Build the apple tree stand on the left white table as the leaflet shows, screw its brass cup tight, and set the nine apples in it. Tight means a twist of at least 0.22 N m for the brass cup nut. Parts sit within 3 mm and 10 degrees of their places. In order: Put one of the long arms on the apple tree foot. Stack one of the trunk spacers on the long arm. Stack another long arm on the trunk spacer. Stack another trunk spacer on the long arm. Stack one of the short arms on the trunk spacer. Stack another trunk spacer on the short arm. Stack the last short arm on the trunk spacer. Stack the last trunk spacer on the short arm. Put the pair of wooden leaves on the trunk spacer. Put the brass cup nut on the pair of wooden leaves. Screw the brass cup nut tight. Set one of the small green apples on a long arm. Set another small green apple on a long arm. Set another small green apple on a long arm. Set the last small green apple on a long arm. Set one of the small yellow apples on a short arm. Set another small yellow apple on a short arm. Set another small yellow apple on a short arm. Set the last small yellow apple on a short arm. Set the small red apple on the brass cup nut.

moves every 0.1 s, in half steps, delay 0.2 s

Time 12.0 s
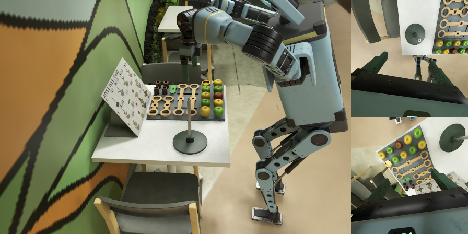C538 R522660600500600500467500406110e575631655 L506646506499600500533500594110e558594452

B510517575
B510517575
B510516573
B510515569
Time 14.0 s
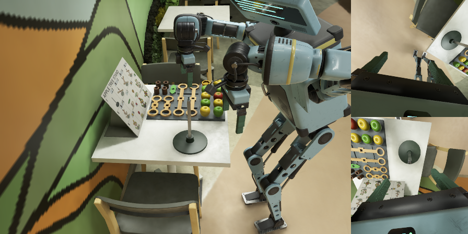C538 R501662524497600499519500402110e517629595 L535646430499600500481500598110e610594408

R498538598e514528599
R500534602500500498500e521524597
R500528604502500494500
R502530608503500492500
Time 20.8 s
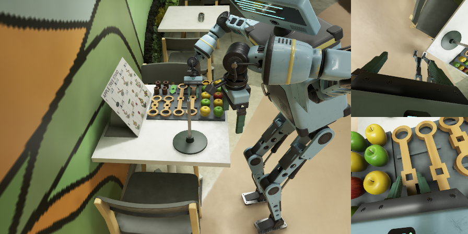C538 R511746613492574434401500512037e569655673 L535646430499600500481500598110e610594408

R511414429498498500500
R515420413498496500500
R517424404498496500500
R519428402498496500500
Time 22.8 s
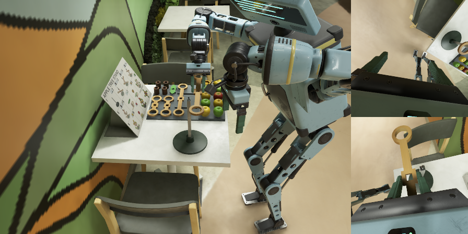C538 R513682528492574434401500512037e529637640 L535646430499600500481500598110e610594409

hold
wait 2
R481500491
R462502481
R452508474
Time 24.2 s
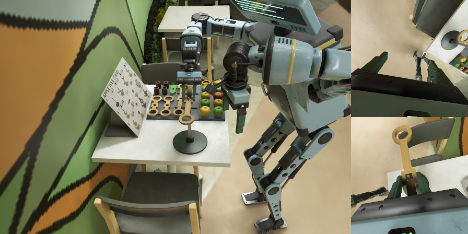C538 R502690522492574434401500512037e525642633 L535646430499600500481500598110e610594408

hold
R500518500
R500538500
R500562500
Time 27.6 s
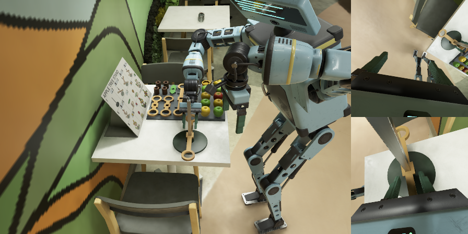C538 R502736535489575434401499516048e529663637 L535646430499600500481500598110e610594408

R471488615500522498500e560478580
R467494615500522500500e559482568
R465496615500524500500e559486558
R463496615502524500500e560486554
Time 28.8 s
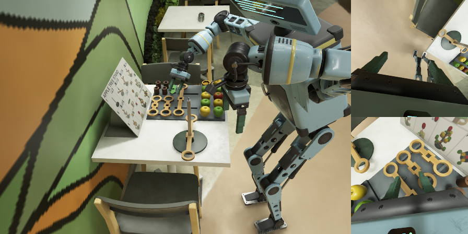C538 R481732613457574448423500564048e564654671 L535646430499600500481500598110e610594408

R465502617500524500500
R467504617502524500500
R468510609502524500500
R473520592500520500500
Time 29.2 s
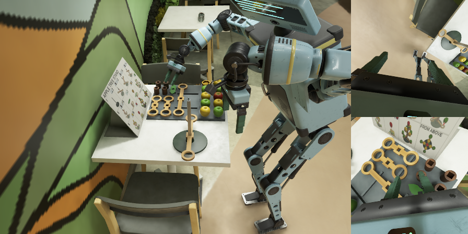C538 R474732636450574456434500575048e567654672 L535646430499600500481500598110e610594408

R481528560500514500500
R490530531502508500500
R497520512502504500500
hold
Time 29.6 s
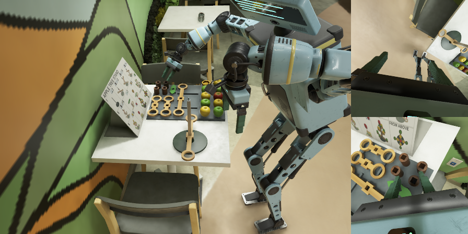C538 R469737653444575463445500583048e565656671 L535646430499600500481500598110e610594408

hold
hold
hold
R498520500e490506495
R494538500e479514488
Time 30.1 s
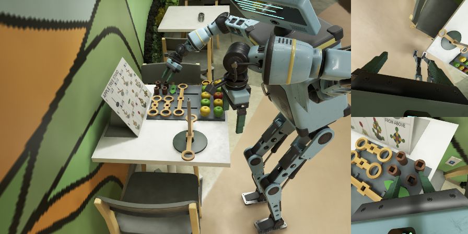C538 R469738654444575464446500584048e565657671 L535646430499600500481500598110e610594408

R494540498e481518487
R500534500e487518491
R502522500e494512494
R500506500e498502498
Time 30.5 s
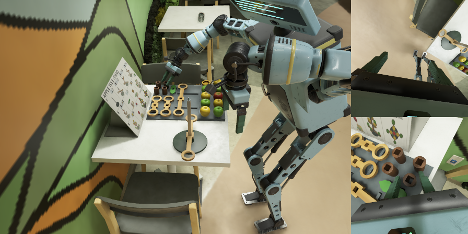C538 R468745654444575464445500584048e561659669 L535646430499600500481500598110e610594408

hold
R500500500500500500460
R500500500500500500460
R500500500500500500460
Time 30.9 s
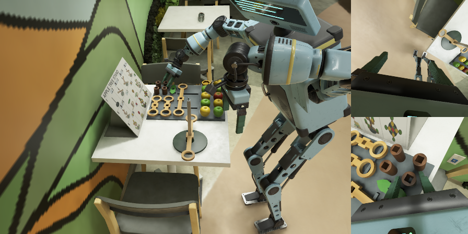C538 R468747654444575464446500584042e561661668 L535646430499600500481500598110e610594408

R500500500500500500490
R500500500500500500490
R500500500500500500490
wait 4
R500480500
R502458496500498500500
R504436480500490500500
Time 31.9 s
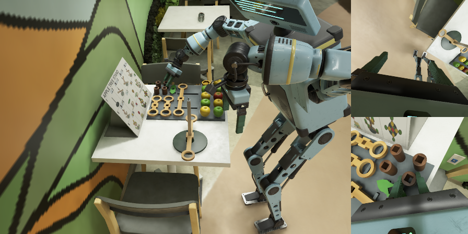C538 R468747654444575464446500584032e561661668 L535646430499600500481500598110e610594408

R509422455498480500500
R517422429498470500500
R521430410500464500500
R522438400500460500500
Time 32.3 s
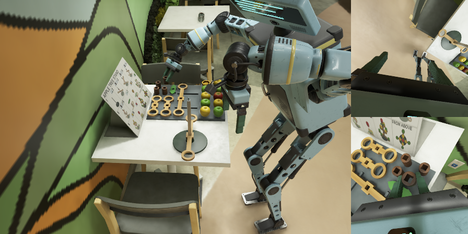C538 R470732647448574458437500578033e566654672 L535646430499600500481500598110e610594408

R524440396498460500500
R524444396498460500500
R526446398500460500500
R526446396500460498500e469486486
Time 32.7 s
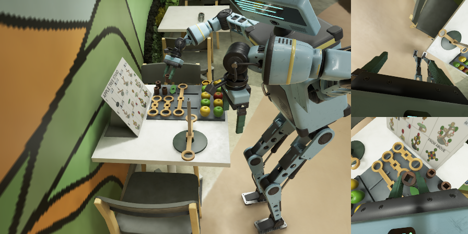C538 R474719627460574446419500559032e566652672 L535646430499600500481500598110e610594408

R524446396500462498500e465488483
R524446398500460500500e458492477
R528450398498460500500e454492473
R526448398498462500500
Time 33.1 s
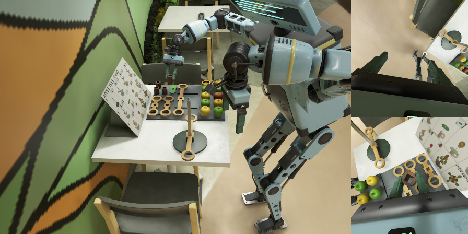C538 R480706601481575436404500529032e558649668 L535646430499600500481500598110e610594409

R526450398500462500500
R526446398500460500500
R526450400500460498500
R526450400500462498500
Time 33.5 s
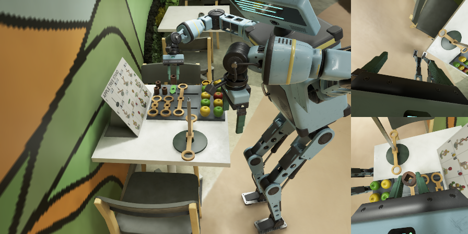C538 R486694579501574433400499499032e545647659 L535646430499600500481500598110e610594409

R526450400498462500500e439478433
R526452398498462500500e442476428
R528456400500464500500e444480420
R529468406500468500500e452486421
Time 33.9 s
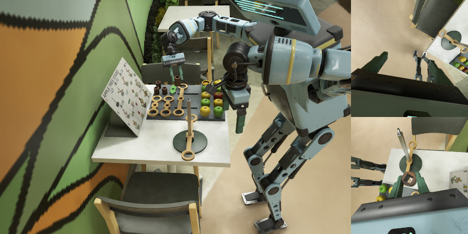C538 R492685559519574436404500472032e535644649 L535646430499600500481500598110e610594409

R523472414498474500500
R519486436500482500500
R515496459500490500500
R507500481
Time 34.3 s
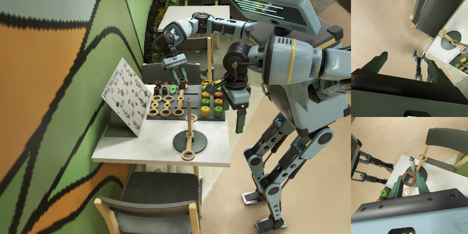C538 R498676536535574443415500448032e523641628 L535646430499600500481500598110e610594408

hold
hold
hold
hold
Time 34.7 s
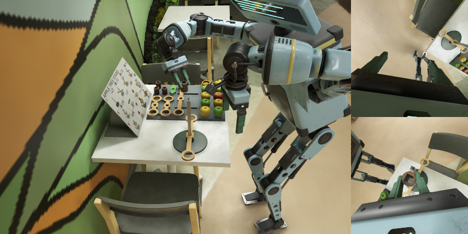C538 R499676532537574444416500446032e522641627 L535646430499600500481500598110e610594408

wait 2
R509500481
R517502461
R520508448
R520514446
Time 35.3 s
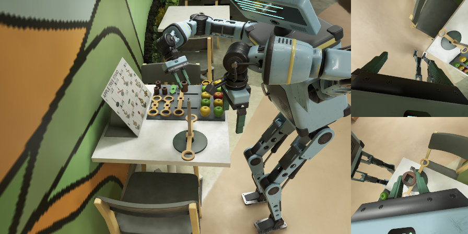C538 R500676531536574444416500446032e522641626 L535646430499600500481500598110e610594408

R513524467
R505530490e498506494
R500528500
R500520502
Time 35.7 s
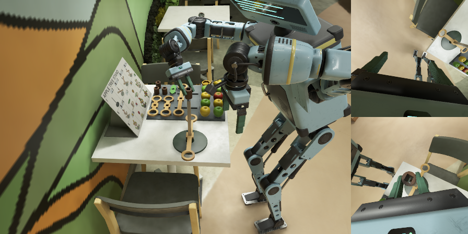C538 R504680521537574444416500446032e519642619 L535646429499600500481500598110e610594408

R500512500
R500504500
hold
hold
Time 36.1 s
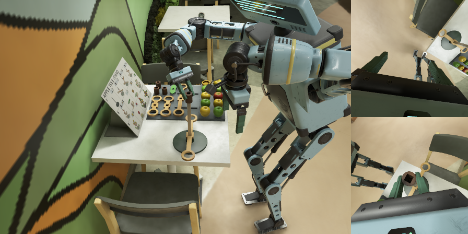C538 R504684521536574444416500446032e519643620 L535646430499600500481500598110e610594408

hold
R500518500
R500538500
R500558500
R502574500
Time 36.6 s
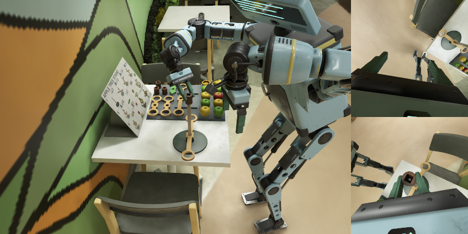C538 R504688521536574444416500446032e519645619 L535646430499600500481500598110e610594408

R502584500
R502588500
R502588500e501538492
R502586500
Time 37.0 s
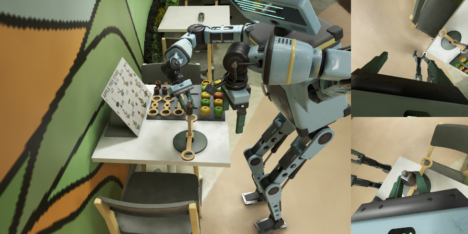C538 R504704521536574444416500446032e519652619 L535646430499600500481500598110e610594408

R502586500
R502586500
R502576500500500500500
R502560500
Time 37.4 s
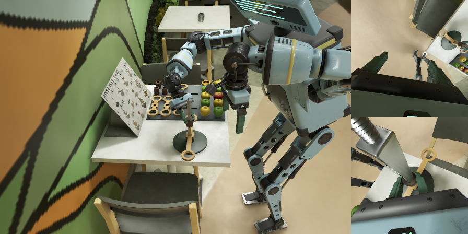C538 R504725521537574444416500446032e520665616 L535646430499600500481500598110e610594408

R502542500
R502526500
R502512500
hold
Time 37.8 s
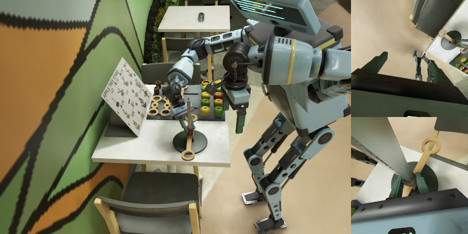C538 R503735521536574444416500446032e521669614 L535646430499600500481500598110e610594408

hold
R502500500500500500515
hold
hold
hold
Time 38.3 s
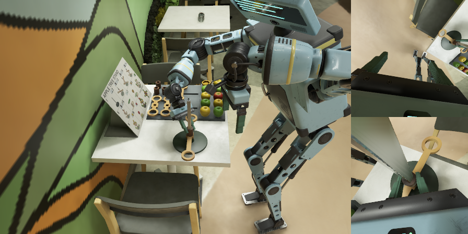C538 R504735521536574443416500446035e521670614 L535646430499600500481500598110e610594408

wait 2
R500500500
R498498502
R491486513
R482472529500500500507
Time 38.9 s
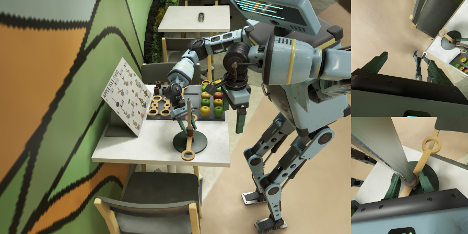C538 R504735521536574444416500446047e521670614 L535646430499600500481500598110e610594408

R475468560500506500500e508472550
R473470586500514500500
R478484606500520500500
R489502615500524498500
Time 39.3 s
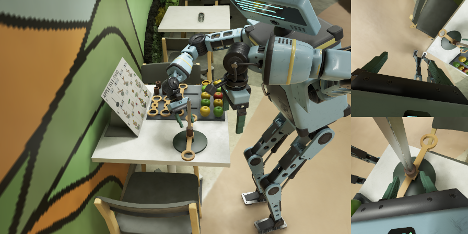C538 R499729533533574442413500451054e523665625 L535646429499600500481500598110e610594408

R491512619500526498500
R491514619500526500500e559488590
R491514619500528500500e560484582
R493514619500528500500
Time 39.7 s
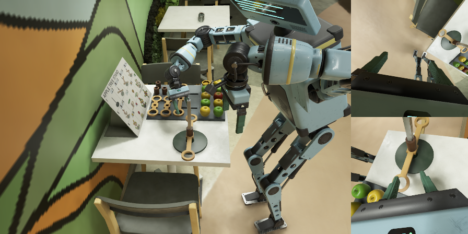C538 R497730556523574437406500466054e532664642 L535646430499600500481500598110e610594408

R493514621500526500500
R491512621500526500500
R491512621502526498500
R491514619502526500500
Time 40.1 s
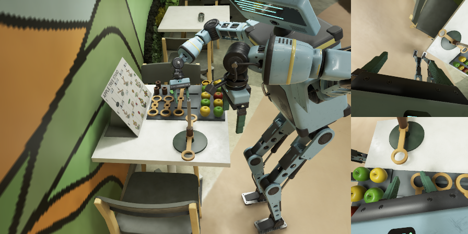C538 R495733587507574433401500489054e550661661 L535646430499600500481500598110e610594408

R492522609500526500500
R493528595500522500500
R497532562500516500500
R498532530500508500500e498502498
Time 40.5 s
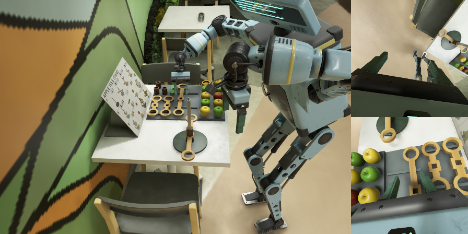C538 R494737609495574433400500507054e558659667 L535646430499600500481500598110e610594408

R499522510
hold
hold
hold
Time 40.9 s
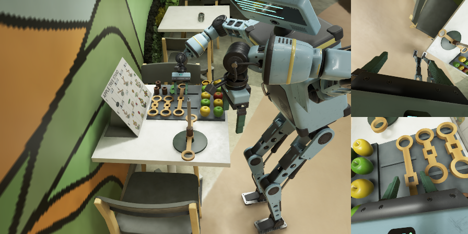C538 R493742615492574433401500512054e560660668 L535646430499600500481500598110e610594408

hold
R498518500
R498534500
R500540500
R500532500
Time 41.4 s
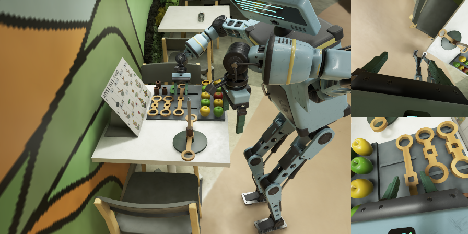C538 R493745615492574433401500512054e558662667 L535646430499600500481500598110e610594408

R500518500
R500506500
R500502500
R500500500500500500460
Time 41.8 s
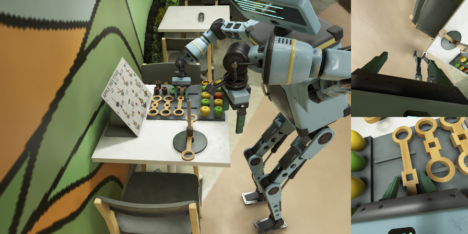C538 R493750615492574433401500512054e557664665 L535646430499600500481500598110e610594408

R500500500500500500460
R500500500500500500460
R500500500500500500462
hold
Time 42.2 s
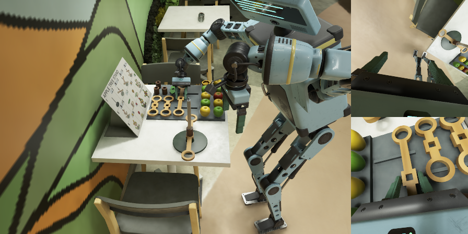C538 R493750615492574433401500512038e557664665 L535646430499600500481500598110e610594408

hold
R500478500
R500454496500496500500
R500432476500484500500
R502420450500470500500
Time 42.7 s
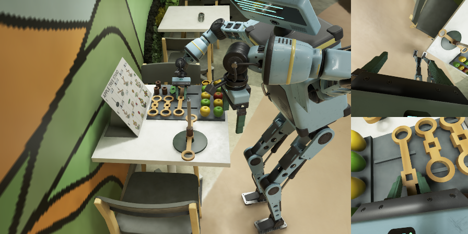C538 R493749615492574433401500512037e558663666 L535646430499600500481500598110e610594408

R502420428500458500500
R503426409500450498500
R505430403500446498500e434490455
R507430403500446500500
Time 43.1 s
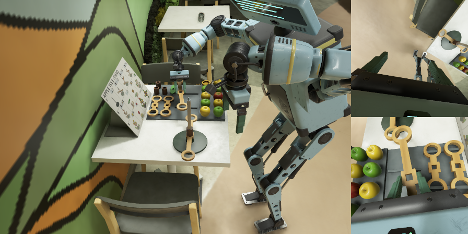C538 R493730602509574434401499486037e552659663 L535646430499600500481500598110e610594408

R507430405500448500500
R505432405500448500500
R505430407500448500500
R505428407500448500500e431476409
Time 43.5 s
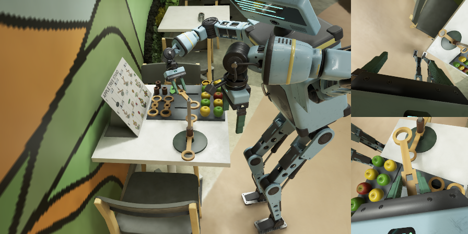C538 R495717584532575442412500452037e541657654 L535646430499600499481500598110e610594409

R503428409500448500500e434472399
R501428410500448500500e441472388
R501430412500448500500e448470378
R501430412500448500500e460466371
